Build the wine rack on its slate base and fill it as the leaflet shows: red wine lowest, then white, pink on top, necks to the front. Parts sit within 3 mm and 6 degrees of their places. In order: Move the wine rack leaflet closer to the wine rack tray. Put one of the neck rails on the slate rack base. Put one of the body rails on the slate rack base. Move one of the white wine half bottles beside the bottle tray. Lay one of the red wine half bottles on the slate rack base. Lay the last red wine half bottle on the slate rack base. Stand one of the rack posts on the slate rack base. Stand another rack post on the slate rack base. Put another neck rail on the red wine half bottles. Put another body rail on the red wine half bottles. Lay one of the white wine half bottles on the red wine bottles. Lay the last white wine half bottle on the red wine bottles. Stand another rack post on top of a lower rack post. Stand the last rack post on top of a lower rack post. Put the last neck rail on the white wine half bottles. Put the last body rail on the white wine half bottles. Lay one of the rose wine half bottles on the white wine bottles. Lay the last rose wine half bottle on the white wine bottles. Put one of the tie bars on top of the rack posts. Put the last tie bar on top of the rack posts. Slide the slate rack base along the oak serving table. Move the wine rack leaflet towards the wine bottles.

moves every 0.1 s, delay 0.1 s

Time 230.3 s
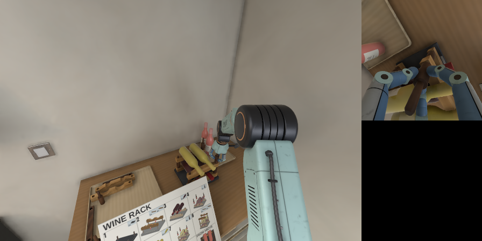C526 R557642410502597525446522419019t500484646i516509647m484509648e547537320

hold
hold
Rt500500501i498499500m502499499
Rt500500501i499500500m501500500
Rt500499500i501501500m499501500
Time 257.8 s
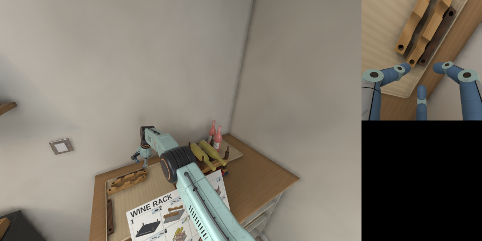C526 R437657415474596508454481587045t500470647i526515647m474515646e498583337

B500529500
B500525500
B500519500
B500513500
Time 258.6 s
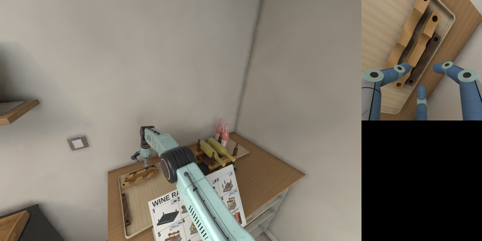C526 R437657415475596508454481587045t500470647i526515647m474515646e498583337

hold
hold
R500499500
R501498501
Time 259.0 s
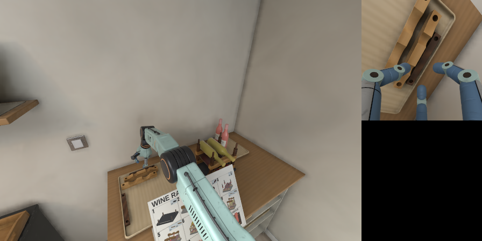C526 R437657415474596508454481587045t500470647i526515647m474515646e498583337

R501501501
R501504500
R500504500
hold
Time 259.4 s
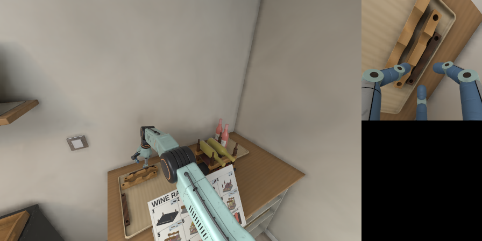C526 R438658415474596508454481587045t500470647i526515647m474515646e498583337

hold
hold
R500504500
R500510500
R500519500
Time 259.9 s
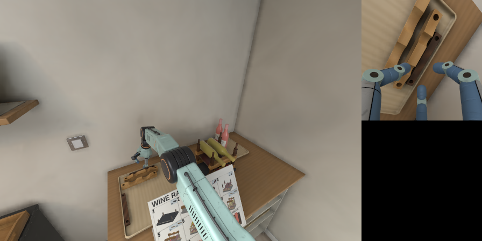C526 R437659415474596508454481587045t500470647i526515647m474515646e498583337

R500525500
R500528500
R500526500
R500520500
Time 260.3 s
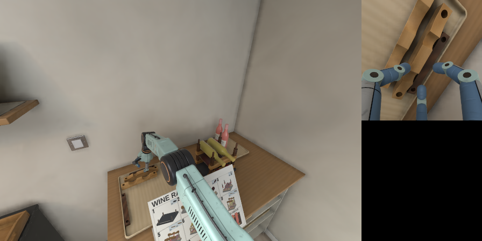C526 R438669415474596508454481587045t500470647i526515647m474515646e497588338

R500516500
R500511500
R500507500
hold
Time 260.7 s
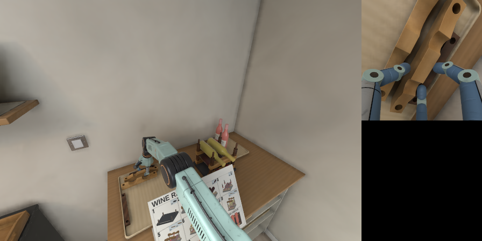C526 R438676415474596508454481587045t500470647i526515647m474515646e497592339

hold
hold
Rt500512502i492495499m508496500
Rt500520496i492495500
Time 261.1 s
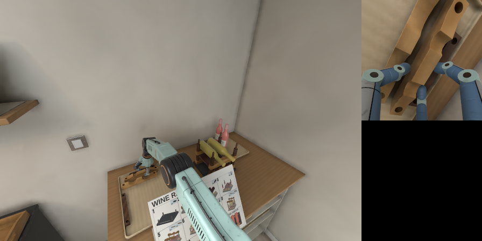C526 R438677415474596508454481587044t500470647i526515647m474515646e497592339

Rt500522495m507496500
Rt500526489i491494499m506496500
Rt500526488i488489497m508490498
Rt500526487i488484495m510484496
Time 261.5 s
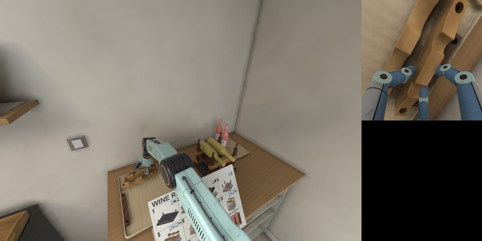C526 R438677415474596508454481587033t500483647i521518649m479518648e497592339

Rt500527485i489479492m510478493
Rt500527484m511477492
Rm511477491
hold
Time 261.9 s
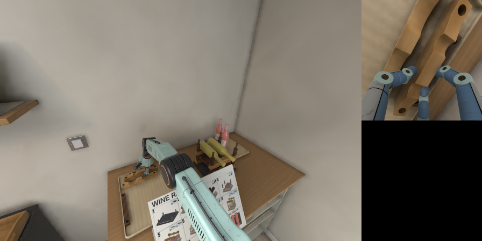C526 R438677415474596508454481587030t500483647i519518649m480517649e497592339

hold
R501493500
R502486500
R506477500
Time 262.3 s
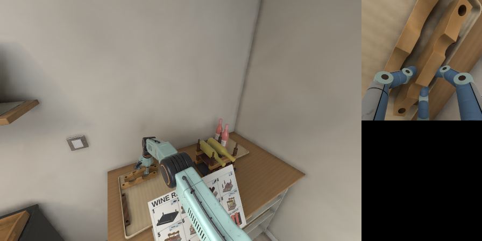C526 R438675415474596508454481587030t500483647i519518648m480516649e497591338

R512471500499501500500
R527466500498502500500
R542467500498503500500
R553469501499503500500
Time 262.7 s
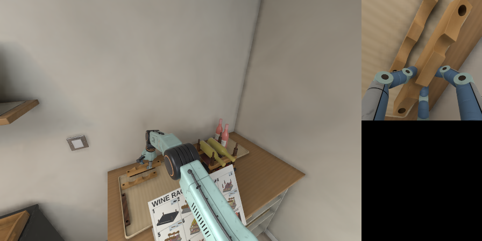C526 R446662415474596507456482588030t500483647i519518648m480516648e501580338

R558472501
R558474501498500499500
R558475502
R559475502499499499500
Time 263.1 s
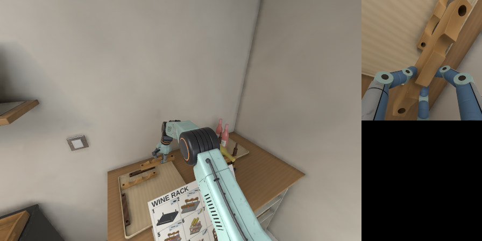C526 R468652416475596507458483589030t500483647i519518648m480516648e514563335

R560475501499499499500
R559476500498499499500
R557476501
R558476502499498499500
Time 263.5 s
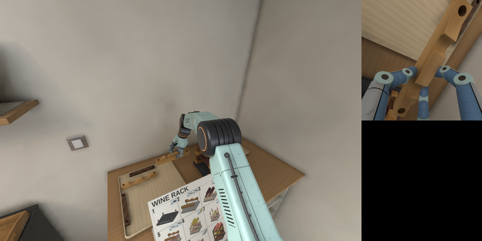C526 R496640416475597505456484589029t500483647i519518648m480516648e526553333

R558476502
R558475502499498499500
R559474502499497498500
R558476502
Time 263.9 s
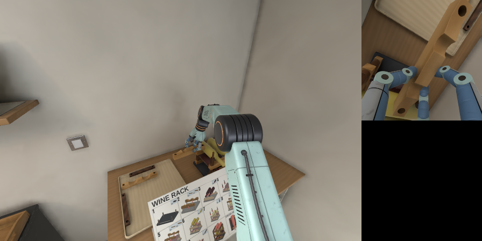C526 R522629417476597503453485587029t500483647i518518648m480516648e538548330

R558477502499498499500
R559477502499497499500
R558477502
R557478501
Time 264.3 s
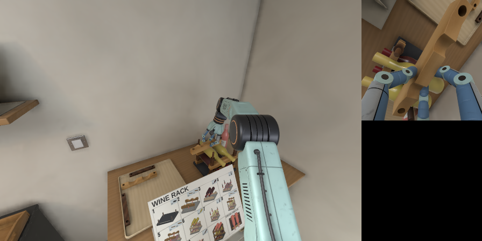C526 R547619418477597502450487586029t500483647i518518648m481516648e549548331

R553482501499501500500
R546488501499502500500
R539495501499503499500
R526504501499504499500
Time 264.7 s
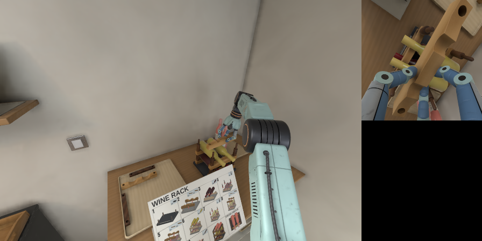C526 R569612418477597501452487587029t500483647i518518648m481516648e560553333

R516511501499503500500
R507513500
R502510500
R500505500
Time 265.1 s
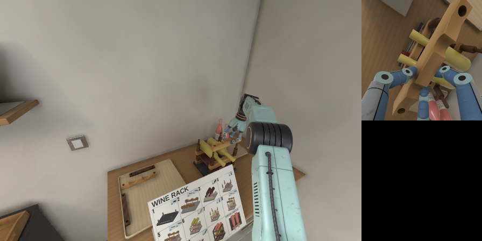C526 R575616418477597501454489588029t500483647i518518648m481516648e564557335

hold
hold
R500500500
R500501500502501500500
R499503499503501501500
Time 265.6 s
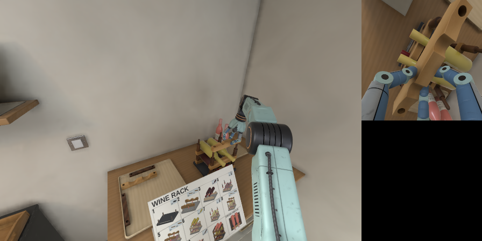C526 R575617419477597501455488588029t500483647i518518648m481516648e564557335

R499502499503500501500
R499503500503499501500
R500504500502500501500
R500505500
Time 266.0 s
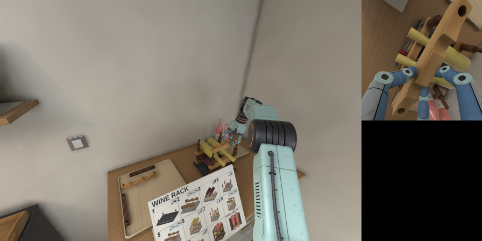C526 R575619419476597506455484588029t500483647i518518648m481516648e564553332

R500505500
R500505500
R500505499
R500505499
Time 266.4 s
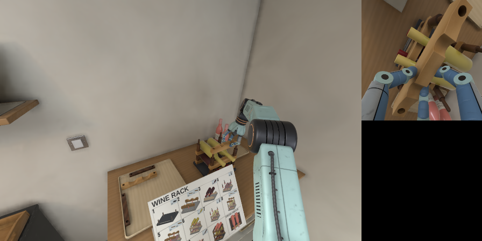C526 R575621419476597506455483588029t500483647i518518648m481516648e564553332

R500505500
R500505500
R500505500
R500505500
